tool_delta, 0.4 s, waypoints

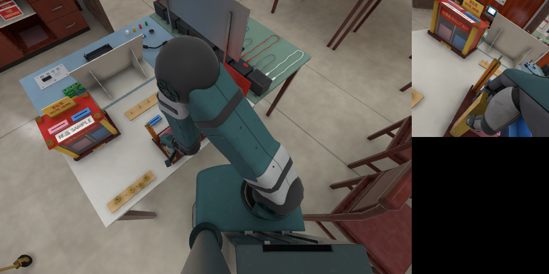R -171 765 277, -16 98 -12, -64 -1 77, 20, tips 15 27 124, 21 61 125, 4 62 125. Base. Head 0 66. Camera 1717, 0 91 41, 100 0 0

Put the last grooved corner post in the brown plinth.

R500500499500500500520t500489500i500515500m500513500 B500500500
